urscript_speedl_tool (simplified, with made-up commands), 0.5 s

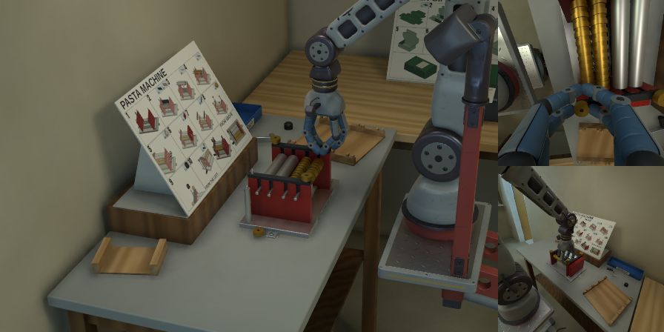R 143 838 1691, -1 100 0, -88 -1 47, 0, tips 18 -4 147, 18 7 147, -18 19 147, -18 -17 146. Base. Camera 976, -2 46 89, 100 5 0

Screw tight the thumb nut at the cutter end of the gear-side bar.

speedl(in_tool([-0.002, 0.012, 0.000, 0.00, 0.00, 0.61]), a=5)
rq_move(255)
set_thumb([0.000, 0.028, -0.022])
set_index([0.000, -0.038, -0.032])
set_middle([0.000, -0.040, -0.029])
set_ring([0.000, 0.042, -0.028])
set_base([0.000, 0.000, 0.000])
